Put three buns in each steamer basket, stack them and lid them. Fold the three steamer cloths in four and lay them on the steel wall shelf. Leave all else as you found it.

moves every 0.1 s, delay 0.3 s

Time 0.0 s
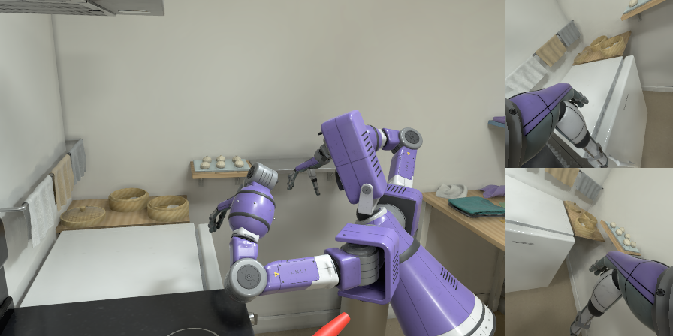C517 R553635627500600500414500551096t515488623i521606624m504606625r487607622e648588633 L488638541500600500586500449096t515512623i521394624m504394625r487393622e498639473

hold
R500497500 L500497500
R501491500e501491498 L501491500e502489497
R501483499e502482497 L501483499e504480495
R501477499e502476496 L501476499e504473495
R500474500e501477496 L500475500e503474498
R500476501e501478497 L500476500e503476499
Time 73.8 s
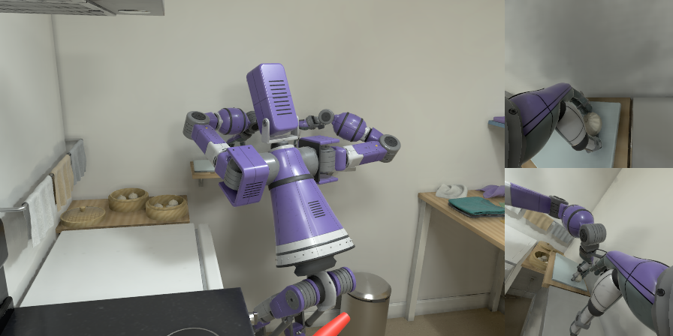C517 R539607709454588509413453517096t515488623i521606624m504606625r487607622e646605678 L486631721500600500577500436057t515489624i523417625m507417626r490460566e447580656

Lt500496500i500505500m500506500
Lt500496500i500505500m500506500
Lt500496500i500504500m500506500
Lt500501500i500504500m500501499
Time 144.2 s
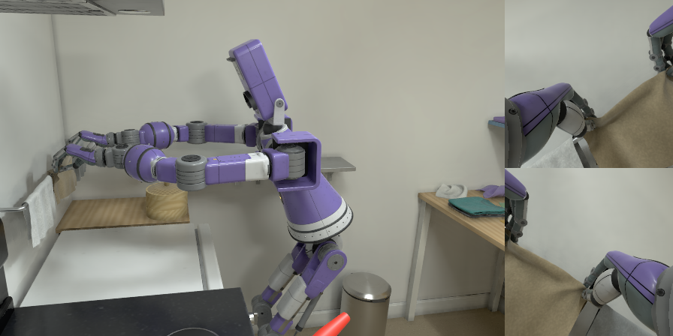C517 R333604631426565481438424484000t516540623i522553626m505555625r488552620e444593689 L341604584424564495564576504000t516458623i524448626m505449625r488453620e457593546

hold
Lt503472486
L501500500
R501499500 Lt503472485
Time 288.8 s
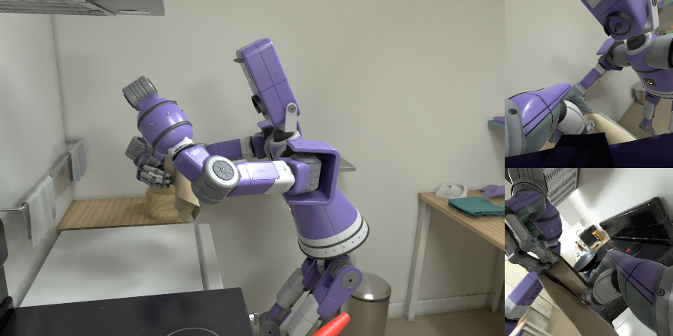C517 R439598548588528461459500409000t515537625i523549625m504550626r487547622e450609645 L446575546512598515479517404000t515456621i521443625m504445624r487447622e479580490

hold
hold
hold
hold
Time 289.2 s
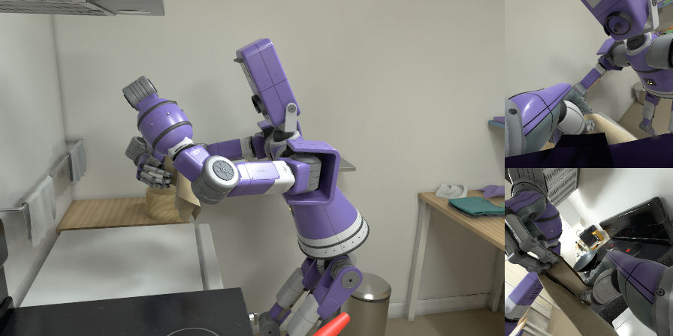C517 R439598548588528461459500409000t515537625i524548625m504550626r487547622e450609645 L446575546512598515479517404000t515456621i521443625m504445624r487447622e479580490

R499499500500500501500 L501500500500500501500
R498498501501500503500 L501499500501499503500
R496497501502499506500 L502499500501499506500
R495496502503499508500 L503499500501499507500
R494494502504499510500 L503498501501499509500
R493492503505499511500 L503498501501499511500
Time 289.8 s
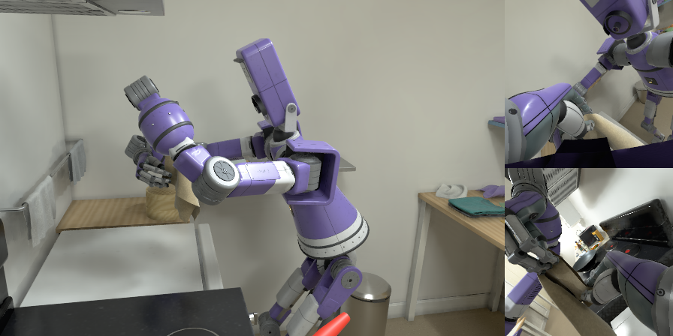C517 R438598549587530461459500409000t515537625i524548625m504550626r487547622e450608645 L446575546509598515479517404000t515456621i521443625m504445624r487447622e479581489

R494492503505499512500 L504498501501499512500
R494492502505499512500 L504499501501499511500
R494491502505499511500 L504498501502499511500
R494490502505499512500 L504498501502499511500
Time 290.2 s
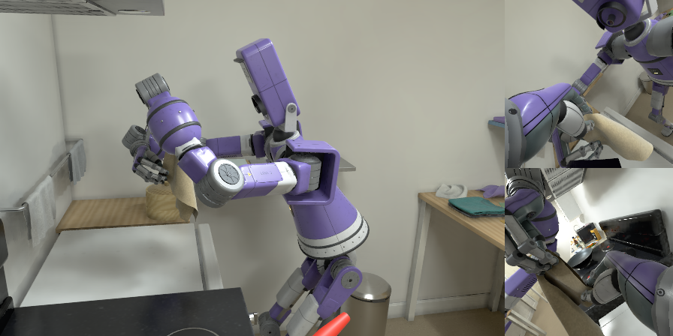C517 R436596550582545465461499408000t515537625i524548625m504550626r487547622e449602644 L446574546495599516478514403000t515456621i521443625m504445624r487447622e482581486

R495490503505499512500 L504498501502499512500
R495490502505498512500 L503498501501499512500
R495490502505498512500 L503499501501499511500
R496490501505499512500 L503499501501499511500
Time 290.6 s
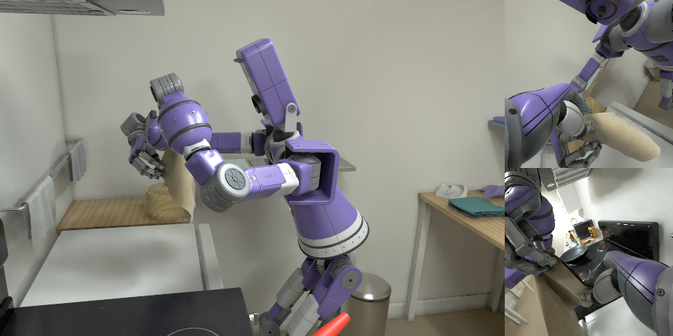C517 R433593551573561469462498407000t515537625i524548625m504550626r487547622e448595642 L447574547478596517478512403000t515456621i521443625m504445624r487447622e485583483

R496489502504499512500 L503499500502499511500
R497488502504499512500 L504499501502499511500
R497488502505499512500 L504500501501499511500
R498489502505499512500e502479499 L503499501501499512500e512502490
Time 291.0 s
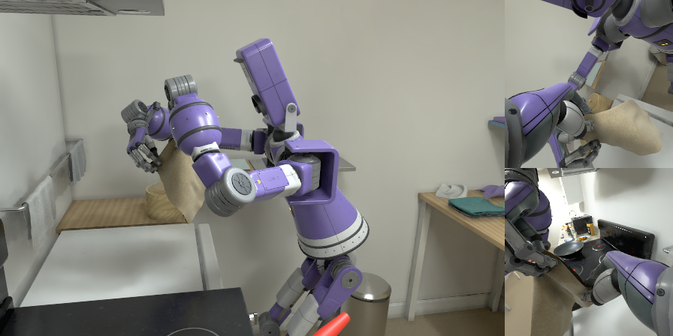C517 R430589552562574475465498406000t515537625i524548625m504550626r487547622e448587641 L448573547462591517477509403000t515456621i521443625m504445624r487447622e488584480

R498489502505499512500 L503499500501499512500
R498488502505499512500 L503500500502499511500
R499488502505499512500 L503500501502499511500
R499488501505499512500 L503499501501499512500
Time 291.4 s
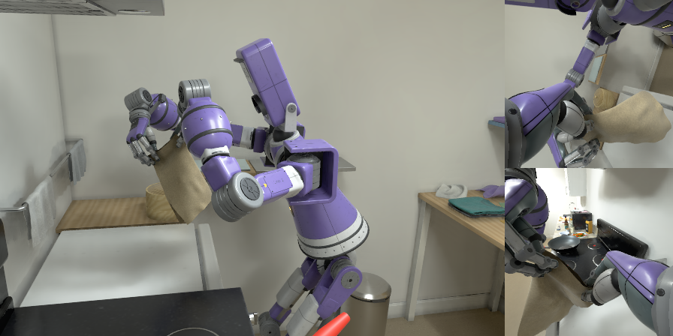C517 R429585553549585481467498406000t515537625i524548625m504550626r487547622e448580640 L449572548447583518478507403000t515456621i521443625m504445624r487447622e493586476

R499488500505499511500 L503499501501499511500
R499488500505498511500 L503499501501499511500
R500487501505498512500 L503500501501499511500
R502487501504499512500 L504500501502499512500
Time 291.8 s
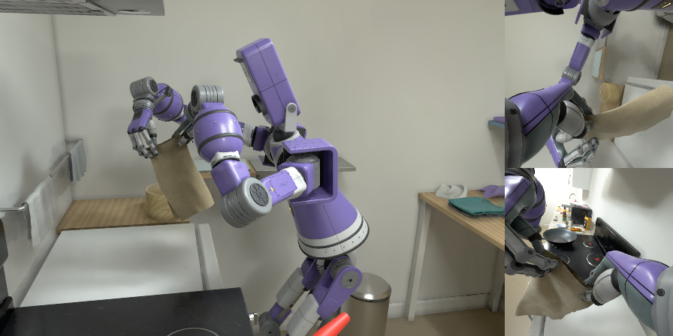C517 R428580553533593487468498405000t515537625i524548625m504550626r487547622e450573639 L449572548434573518478504402000t515455621i521443625m504445624r487447622e497588473

R502487501504499512500 L504500502502499512500
R502488501505499512500 L503500502501499511500
R501489500505499511500 L502500501501499510500
R501491499504499509500 L502500501501500509500
